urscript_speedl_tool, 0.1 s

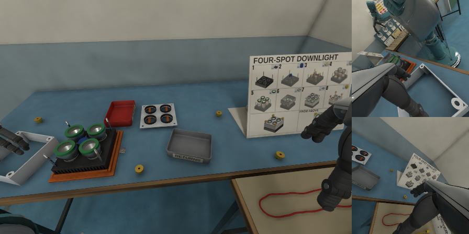R 208 187 115, 0 100 0, 46 0 89, 96, tips 15 -12 123, 21 106 124, 4 106 125. L -522 363 272, 0 100 0, -98 0 20, 96, tips 16 9 124, 21 -102 125, 4 -103 125. Base. Camera 438, 0 66 75, 100 0 0

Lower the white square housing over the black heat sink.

speedl(in_tool([0.000, 0.000, 0.000, 0.00, 0.00, 0.00]), a=5) # right
rq_move(0) # right
set_thumb([0.000, 0.000, 0.000]) # right
set_index([0.000, 0.000, 0.000]) # right
set_middle([0.000, 0.000, 0.000]) # right
speedl(in_tool([-0.011, 0.003, 0.091, 0.00, 0.00, 0.00]), a=5) # left
rq_move(0) # left
set_thumb([0.000, 0.000, 0.000]) # left
set_index([0.000, 0.000, 0.000]) # left
set_middle([0.000, 0.000, 0.000]) # left
set_base([0.000, 0.000, 0.00])
